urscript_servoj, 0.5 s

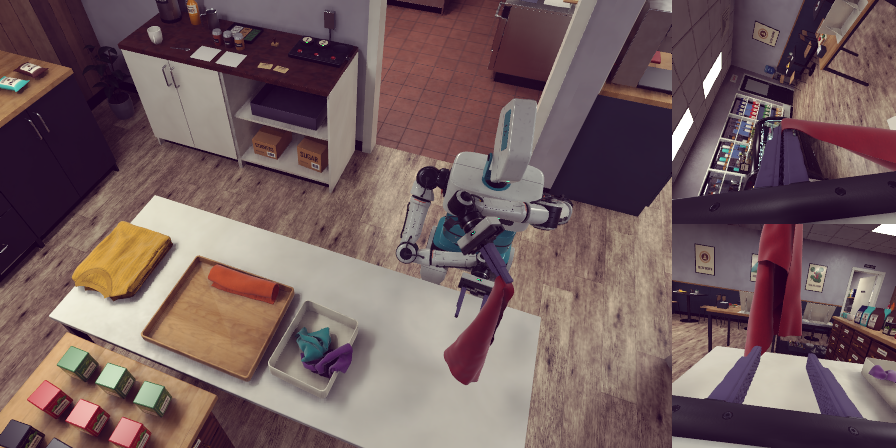R joints 40 5 -90 109 132 102 -100, 473 37 213, 100 -5 -7, -5 -100 0, 67. L joints 130 -12 -94 50 43 -109 14, 602 67 663, 74 65 -17, 18 -44 -88, 2. Torso joints 405. Base. Camera 1398 -112 1721, -59 -23 -77, -36 93 -1
servoj([0.6923, 0.0826, -1.5644, 1.8954, 2.3115, 1.7796, -1.7500]) # right
rq_move(122) # right
servoj([2.2608, -0.2176, -1.6321, 0.8694, 0.7563, -1.9080, 0.2493]) # left
rq_move(251) # left
set_torso([0.405])
set_base([0.000, 0.000, 0.0000])

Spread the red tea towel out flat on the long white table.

rq_move(128) # right
set_base([0.000, 0.000, 0.0002])
